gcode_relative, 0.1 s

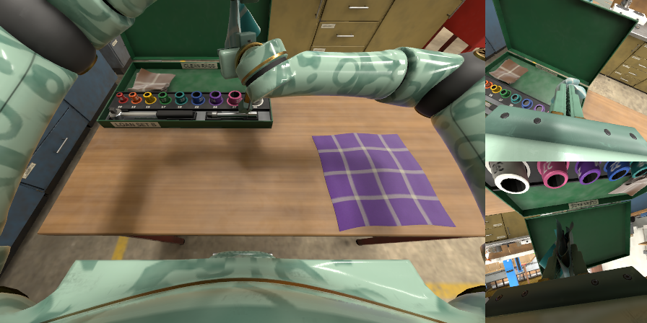R 621 14 167, 92 24 -31, -25 97 0, 20. L 631 12 275, 80 22 -56, 25 -97 -1, 4. Base. Head 0 60. Camera 187 0 383, 50 0 -87, 0 -100 0

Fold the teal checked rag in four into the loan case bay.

T2 G91 G1 X0.0 Y0.0 Z0.0 A0.0 B0.0 C0.0 S0.0
